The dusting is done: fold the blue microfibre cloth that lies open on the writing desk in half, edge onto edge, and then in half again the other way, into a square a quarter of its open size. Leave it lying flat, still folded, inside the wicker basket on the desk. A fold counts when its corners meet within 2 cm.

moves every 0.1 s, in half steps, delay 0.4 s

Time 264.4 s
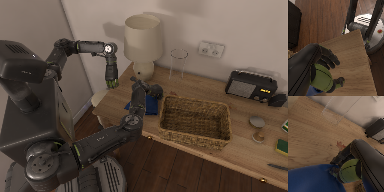C548 R514707437513599510580484557000t515538624i521555627m502549626r487547622l472549609e480650342 L443687448501598517507483598031t515476624i521431626m504431625r487430621l473429609e375638475

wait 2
Rt506539479i497473487m503489493r500501500l500501500
R499494498t503524490i499486494m503497497r500508501l499506501
R499492498t500501498i499503498m500512500r500518502l499513501
R499488498t498489500i498509498m498515500r500517500l500519500
R498482496t499486500i498514499m499515499r501511499
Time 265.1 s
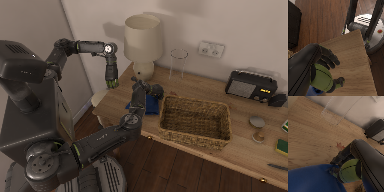C548 R514707437514599510580483557000t515538624i522555627m503550626r487547622l472549609e480651342 L443687448501598517507483598031t515476624i521431626m504431625r487430621l473429609e375638475

R498474496t500492501i499505499m500504499r500501499l501504499 Lt500503500i500497500m500497500r500497500l500497500
R496458495t500493500i500506499m500505499r500505499l501505499 L500498496500498500500
R491442495t500497500i500502499m500503500 L502498495500496500500l500497500
R486420493i500502500r500505500 L504496494502492499500
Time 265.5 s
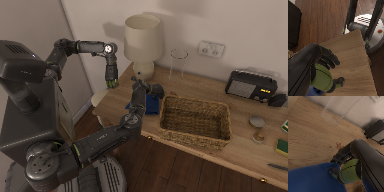C548 R515706437514599510580483557019t515530624i521564625m504565626r487565622l472567610e481649342 L443687448501598517507483598031t515476624i521431626m504431625r487430621l473429609e375638475

R481406491l500501500 L507496495502490499500
R476402484e513456485 L507496495500490500500
R471406478500498500500 L508498494500488500500
R468416462500494500500 L508496494500488500500
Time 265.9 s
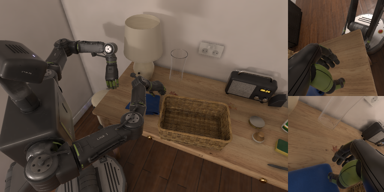C548 R513696437514599510580483557030t515525624i521569625m504569625r487569621l472571609e483643341 L443687447501598517505483598036t515478624i521428626m504428625r487427621l473426609e375638475

R468424442501492497500 L508496494499488498500
R471434425501492497500 L506494493499488498500
R474442417500492500500 L504494494500488500500
R479450413500494500500 L505494496500490500500
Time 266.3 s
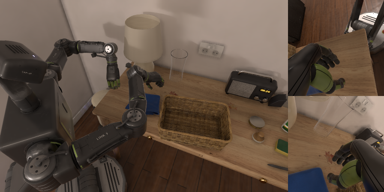C548 R508676434514598511580482558030t515524624i521569625m504570625r487570622l472572609e488633335 L445687447499598518496482598036t515479624i521428626m504428625r487427621l473425609e375639475

R482454410500494500500 L507496495500490500500
R486458408500492500500 L507496495502490499500
R489460405500492500500 L507494495502490499500
R495464404500494500500e511496412 L507494495500486500500
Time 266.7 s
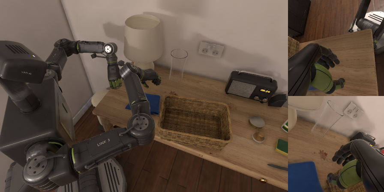C548 R502663418515598513576480562030t515524624i521569625m504570625r487570622l472572609e495626319 L446686446498599517488483598036t515479624i521428626m504428625r487427621l473425609e375638475

R503466403500494500500e506498405 L508496494500480500500
R509472402500492500500 L510498493500476500500
R514474402 L510498493500474500500
R517476401500494500500 L509498496500472500500
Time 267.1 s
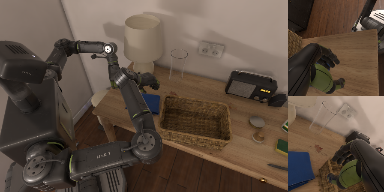C548 R499654398516598514572479566030t515524624i521569625m504570625r487570622l472572609e498623300 L448686445497598517480483596036t515479624i521428626m504428625r487427621l473425609e375638475

R520478402500494500500 L509498496500474500500
R520480402500496500500 L510498493500474500500
R520480402500496500500 L511498495500474500500
R522482401500494500500 L511498495500474500500
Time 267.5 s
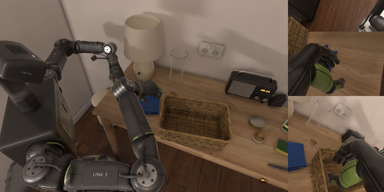C548 R502647375516597516569478569030t515524624i521569625m504570625r487570622l472572609e497623278 L451686444493598516460483590036t515479624i521428626m504428625r487427621l473425609e374638475

R522482401500494500500 L512498493502474499500
R523482403500494500500 L514496492502472499500
R523484404500494500500 L514496492500468500500
R521488419500494500500 L514498492500466500500
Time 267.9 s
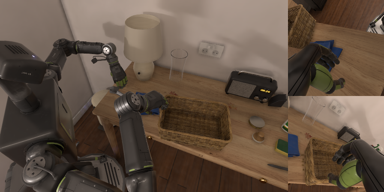C548 R506644357516597517566477571030t515524624i521569625m504570625r487570622l472572609e489626255 L453686444490599514445483582036t515479624i521428626m504428625r487427621l473425609e374638475

R515490439502494499500 L516500491500464500500
R507494466 L516500491499462498500
R501496488500498500500 L515498489501462497500
R499498498 L512500488501462497500
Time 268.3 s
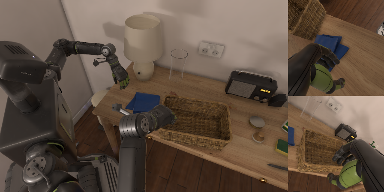C548 R511640336515597518563476574030t515524624i521569625m504570625r487570622l472572609e477629239 L456686442487598512428482568036t515479624i521428626m504428625r487427621l473425609e374638475

L513500485499462498500
L514502483499462498500
L514502483499462498500
L514502483501462497500
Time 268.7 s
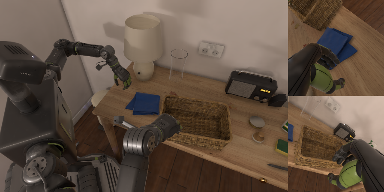C548 R513640330515597519561476576030t515524624i521569625m504570625r487570622l472572609e474629235 L459686440485599508412483545036t515479624i521428626m504428625r487427621l473425609e375639475

L514502483501462497500
L513504481499462498500e529498500
Re501498502 L513504481499462498500e536502497
L512504482501462497500e534506498
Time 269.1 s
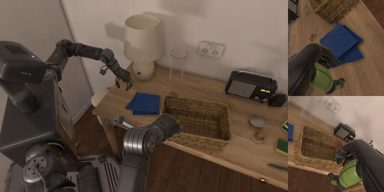C548 R513640330515597519561476575030t515524624i521569625m504570625r487570622l472572609e473629235 L462687436485599503403485518036t515479624i521428626m504428625r487427621l473425609e379640475

L512506482499462498500
L511506484499462498500
L507504486500464500500
L502502490502478499500
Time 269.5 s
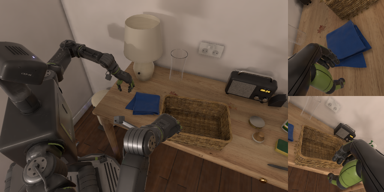C548 R513639330515597519561476576030t515524624i521569625m504570625r487570622l472572609e474629235 L466687432487599499401487490036t515479624i521428626m504428625r487427621l473425609e386640475

hold
hold
hold
hold
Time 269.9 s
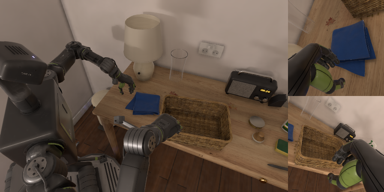C548 R513640330515597519561476575030t515524624i521569625m504570625r487570622l472572609e474630235 L468689429488599496407488465036t515479624i521428626m504428625r487427621l473425609e393642474

R498498501
R496498502 L498498501
hold
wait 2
L500502496500484500500
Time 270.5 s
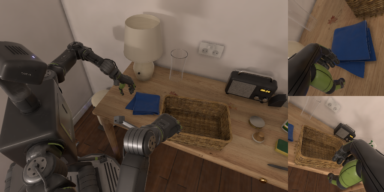C548 R513640330515597519561476575030t515524624i521569625m504570625r487570622l472572609e474629236 L468689429489599496408488464036t515479624i521428626m504428625r487427621l473425609e393642474

L503506492499468498500
L504510489501462497500
L504512489504462498500
L502514490504462498500
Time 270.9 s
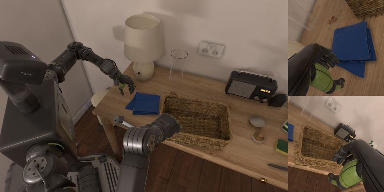C548 R513640330515597519561476575030t515524624i521569625m504570625r487570622l472572609e474629236 L468689428489599495409488460036t515479624i521428626m504428625r487427621l473425609e394643474

L502516490504462498500
L500518491504462498500
L500520491502462499500
L499520494501466497500
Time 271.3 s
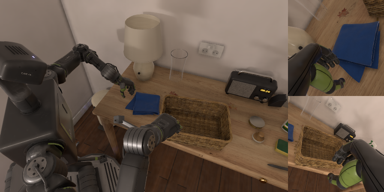C548 R513640330515597519561476575030t515524624i521569625m504570625r487570622l472572609e474629236 L470693426493600494427490433036t515479624i521428626m504428625r487427621l473425609e403646471

L500518496503468497500e532504484
L498514496502476499500e526494489
L499508498502484499500e518494492
Le509496496
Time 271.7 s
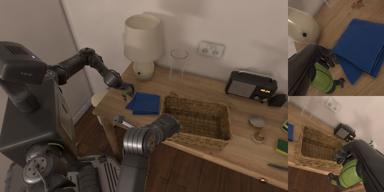C548 R513640330515597519561476575030t515524624i521569625m504570625r487570622l472572609e474629236 L470697424496600493445492417036t515479624i521428626m504428625r487427621l473425609e411651468

L497498499500498500500
hold
L498498501
hold
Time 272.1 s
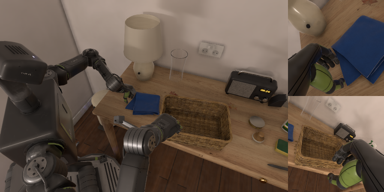C548 R513640330515597519561476575030t515524624i521569625m504570625r487570622l472572609e474629235 L470699424497600494456494410036t515479624i521428626m504428625r487427621l473425609e415650466

hold
L500508504502500499500t500502500i500498500m500498500r500498500l500498500
L503520507505498498500e503496501
L504530509509498496500e508492499
L506534508510498493500e509500496
L502536505508498494500
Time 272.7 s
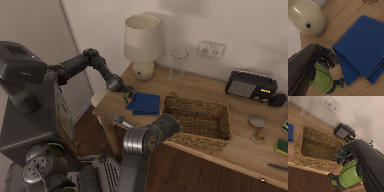C548 R513640330515597519561476575030t515524624i521569625m504570625r487570622l472572609e474629235 L471699424497600494456494410036t515479624i521428626m504428625r487427621l473425609e415650466

L499534503505498498500
L498526501504500498500
L498520501502500499500
L498514501
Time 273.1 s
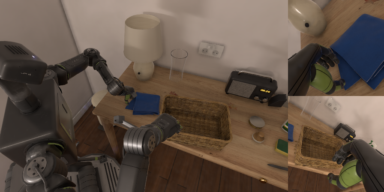C548 R513640330515597519561476575030t515524624i521569625m504570625r487570622l472572609e474629235 L472706426500600500458501409040t515480624i521426626m504426626r487425621l473423609e416650465

L498510501
L497510499
hold
Lt501501501
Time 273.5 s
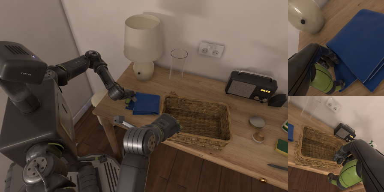C548 R513640330515597519561476575030t515524624i521569625m504570625r487570622l472572609e474629235 L472712426501600503458503409040t515481624i521426626m504426625r487425621l473423609e417653464

hold
Lt501496501i500505500m500505500r500505500l500505500
hold
L496510502t501495500i500506500m500505500l500505500
Lt501494500i500506500m500505500r500505500l500505500
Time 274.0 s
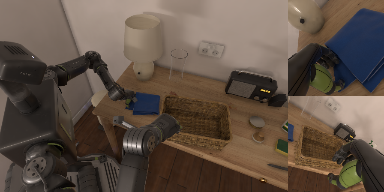C548 R513640330515597519561476575030t515524624i521569625m504570625r487570622l472572609e474629235 L472712426502600502458503409040t514480624i521426626m504426625r487425621l473423609e417653464

Li500506500m500505500l500505500
Lt501499500i500506500m500505500r500505500l500505500
L497510503i500506500m500505500r500505500l500505500
Li500507500m500505500r500505500l500505500
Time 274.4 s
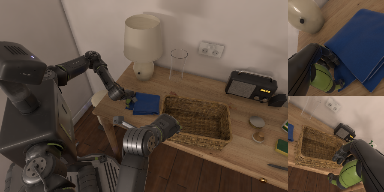C548 R513640330515597519561476575030t515524624i521569625m504570625r487570622l472572609e474629235 L472712426501600502458502409032t514479625i521432626m504431625r487431621l472430609e417653464

Li500507500m500505500r500505500l500505500
Li500507500m500505500r500505500l500505500
Li500508499m500505500r500505500l500505500
Li500508499m500505500r500505500l500505500
